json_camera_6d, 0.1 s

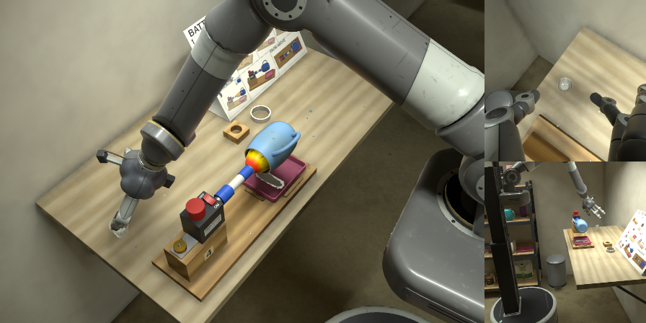R -270 91 1120, -47 52 72, 12 -77 63, 95, tips 0 -60 176, 30 125 157, 0 58 178, -30 125 157. Base. Camera 1056, -3 -64 -77
{"arm": {"position": [-0.270, 0.091, 1.120], "rotation": [-0.875, -0.383, -0.296, 0.122, -0.766, 0.631], "gripper": 0.095, "thumb": [0.000, -0.060, 0.176], "index": [0.030, 0.125, 0.157], "middle": [0.000, 0.058, 0.178], "ring": [-0.030, 0.125, 0.157]}, "base": [0.000, 0.000, 0.000]}

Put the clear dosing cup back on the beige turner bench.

{"arm": {"position": [-0.270, 0.076, 1.103], "rotation": [-0.877, -0.380, -0.293, 0.120, -0.766, 0.632], "gripper": 0.098, "thumb": [0.000, -0.062, 0.176], "index": [0.030, 0.125, 0.157], "middle": [0.000, 0.059, 0.178], "ring": [-0.030, 0.125, 0.157]}, "base": [0.000, 0.000, -0.001]}
